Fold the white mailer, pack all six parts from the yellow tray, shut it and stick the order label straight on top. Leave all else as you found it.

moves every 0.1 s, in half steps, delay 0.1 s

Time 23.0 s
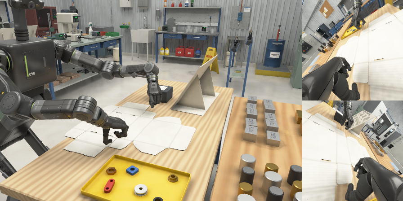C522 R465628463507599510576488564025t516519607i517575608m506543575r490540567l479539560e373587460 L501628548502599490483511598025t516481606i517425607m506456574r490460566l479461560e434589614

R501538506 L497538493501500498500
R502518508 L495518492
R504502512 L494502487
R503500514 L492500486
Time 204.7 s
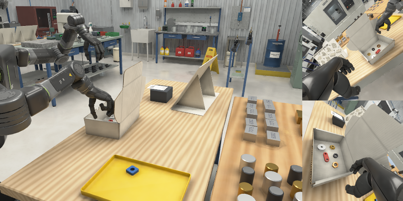C522 R446604474499600502584500554041t515519625i524575626m506575625r490540566l479539559e404560381 L420564573499600502407499537050t514486624i521421625m504421625r488420621l473418609e356567622

R501498380500482500500
R526498381500480500500
R559498395500480500500
R584498411500480500500
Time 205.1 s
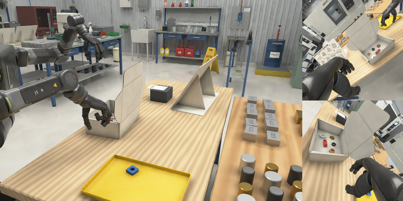C522 R450604451498600502577500564041t515519625i524575626m506575625r490540566l479539559e386558370 L420563573499600502407499537050t514486624i521421625m504421625r488420621l473418609e356567622

R601500427500482500500
R606502430500484500500t500499500i500501500m500501500
R602504429498484499500t500497500i500502500m500503500
R596510423498482499500
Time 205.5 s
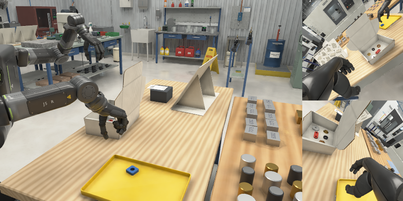C522 R470605436497600503569500572043t515518625i524576626m506576625r490540566l479539559e392560373 L420564573499600502407499537050t514486624i521421625m504421625r488420621l473418609e356567622

R578532426498482499500e545506526
R561556434498486499500
R535550456
hold
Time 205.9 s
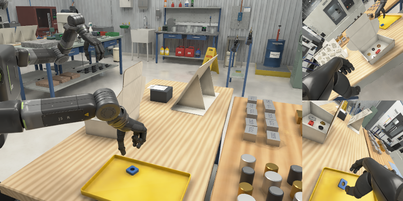C522 R482614423497600502562500579046t515516625i524577626m506578625r490540566l479539559e399562378 L421564573499600502407498537050t514486624i521421625m504421625r488420621l473418609e356567622

R499502497499500497500
hold
hold
R499536502
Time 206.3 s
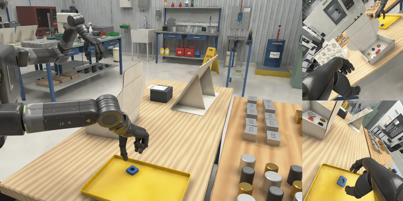C522 R482614422498600502562500579046t515516625i524577626m506578625r490540566l479539559e399562378 L420563573499600502407499537050t514486624i521421625m504421625r488420621l473418609e356567622

R497572501
R496584500
R497564501
R499534502
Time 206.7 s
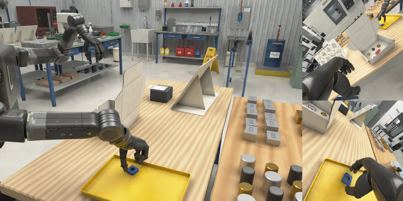C522 R483628422498600502562500579046t515516625i524577626m506578625r490540566l479539559e400565378 L421564573499600502407498537050t514486624i521421625m504421625r488420621l473418609e356567622

hold
R497498501
Rt500504500i500496500m500497500
Rt500506500i500494500m500495500
Rt500506500i500494500m500495500
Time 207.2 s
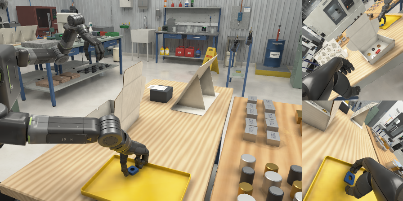C522 R483630422498600502562500579042t515518625i524575626m506576625r490540566l479539559e400566379 L420564573499600502407498537050t514486624i521421625m504421625r488420621l473418609e356567622

Rt500505500i500493500m500495500
Rt500505500i500493500m500495500
Rt500505500i500493500m500495500
Rt500500499i500499499m500495500
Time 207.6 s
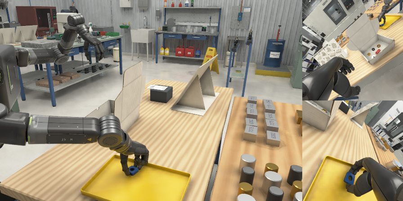C522 R483630422498600502562500579031t515523625i524568626m506570625r490540566l479539559e400566379 L421564573499600502407498537050t514486624i521421625m504421625r488420621l473418609e356567622

Rt501505499i499496499m500499500
Rt501512497i499493498m500497498r500500498l500501499
Rt502519496i499491498m500495498r500500497l501500497
Ri499490497m500493497l501501497
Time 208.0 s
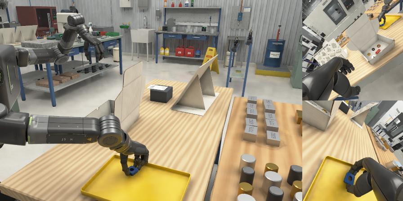C522 R483630422498600502562500579030t514523624i524567626m506569625r490540565l478539559e400566379 L421564573499600502407498537050t514486624i521421625m504421625r488420621l473418609e356567622

Rr500500497
R497484501r500500497l501500498
R496462502l500500498
R491434506r500500497l500500498
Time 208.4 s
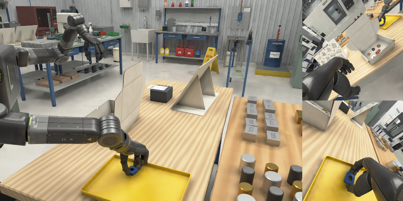C522 R483629422498600502562500579029t514524624i524567626m507568625r490540561l479540555e400565378 L421564573499600502407498537050t514486624i521421625m504421625r488420621l473418609e356567622

R480414513
R462406523500496500500m499494498r500501497l500501498
R439414533500488500500
R419430546500482500500
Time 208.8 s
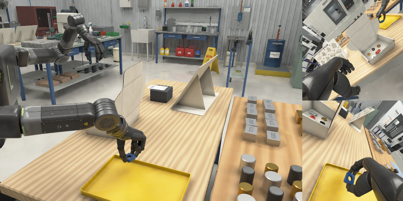C522 R478613425498600502560500580029t514524624i524567626m506568625r490541558l478540553e395561375 L421564573499600502407498537050t514486624i521421625m504421625r488420621l473418609e356567622

R405450553499480502500r500501499l500501498
R399464559501482503500
R397472562502482501500
R398478571502480501500r500501499
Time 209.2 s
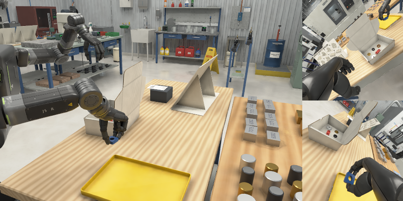C522 R459604434498600501550500586029t514524624i524567626m506568625r490542557l478542551e386558370 L420564573499600502407498537050t514486624i521421625m504421625r488420621l473418609e356567622

R408482582502478501500
R426488595501478503500
R445494605501480503500
R462502616499480502500e566504530
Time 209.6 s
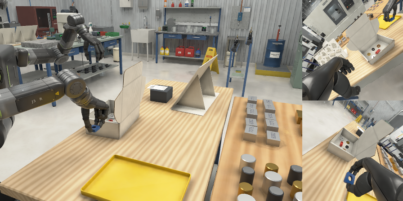C522 R443601449498600501538500593029t514524624i524567626m506568625r490542556l478542551e388559371 L420563573499600502407499537050t514486624i521421625m504421625r488420621l473418609e356567622

R479504619500480500500
R490504621500480500500
R494506622502480501500
R495510620503480499500
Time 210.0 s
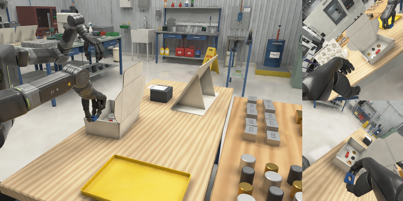C522 R439602469497600500527501596029t514524624i524567626m506568625r490542556l478542551e400559378 L420564573499600502407498537050t514486624i521421625m504421625r488420621l473418609e356567622

R497516617501482498500
R497534609501482498500
R497556598500484500500e559524575
R496580573500488500500e539530558
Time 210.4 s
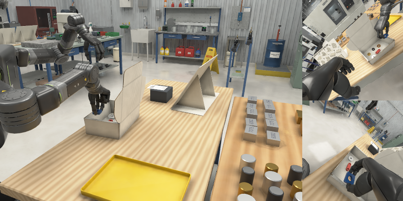C522 R438607494497600500512500599029t514524624i524567626m506568625r490542556l478542551e419564398 L420564573499600502407498537050t514486624i521421625m504421625r488420621l473418609e356567622

R497592546
R497590519
R497578505
R498552499t501509498i499495499m500497499
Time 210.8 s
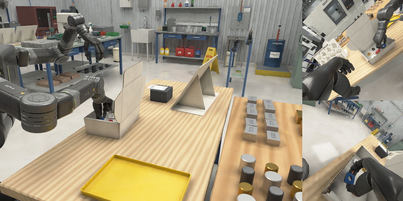C522 R438624502497600499508501600029t514524624i524567626m506568625r490542556l478542551e422571403 L420564573499600502407499537050t514486624i521421625m504421625r488420621l473418609e356567622

R498526499t499500500i500499500m500499500
Rt500499500i500501500m500501500
Rt500499500i500502500m500502500
Rt501499500i500503500m500503500
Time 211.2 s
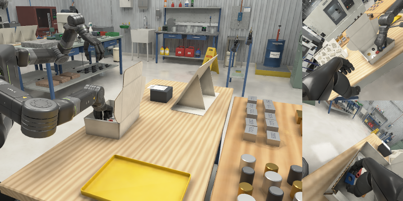C522 R438630502497600500508500600032t514521625i525568626m506569625r490542556l478542551e421573404 L420564573499600502407499537050t514486624i521421625m504421625r488420621l473418609e356567622

Rt500498500i500503500m500503500
Rt500495500i500507500m500505500r500500503l500499503
Rt500497500i499505500r500499504
Rr500497504l501498506
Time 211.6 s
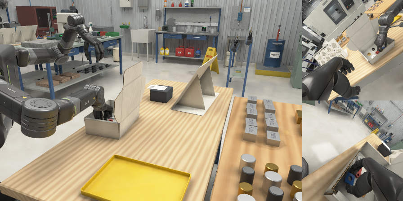C522 R438630502497600500509500600041t514518625i524574626m506574625r490542558l478541552e421573403 L420564573499600502407499537050t514486624i521421625m504421625r488420621l473418609e356567622

Rt501500500r500499505l500499504
R498480499r500499504l500500503
R498452499r500500504l500500502
R499418502
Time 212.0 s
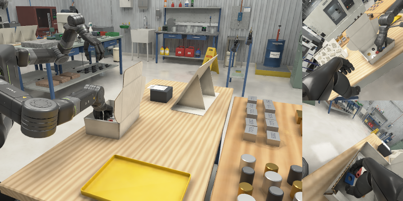C522 R438628502497600500509500600043t515518625i524575626m506576625r490540563l478540557e422571403 L420564573499600502407498537050t514486624i521421625m504421625r488420621l473418609e356567622

R498396503r500500502l501500501e507454500
R499384513500502500500t500497500i500504500m500504500l501500501e514446511
R498386522500504500500
R497398534500514500500t500497500
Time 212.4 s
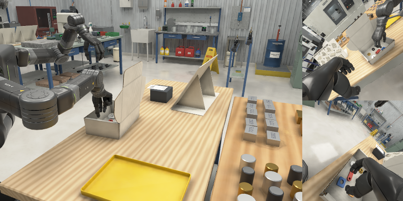C522 R438608504497600500509500600046t515516625i524577626m506578625r490540566l479540559e424562405 L420564573499600502407498537050t514486624i521421625m504421625r488420621l473418609e356567622

R497412538500526500500
R497424543500538500500
R494432546500540500500
R496436552500540500500
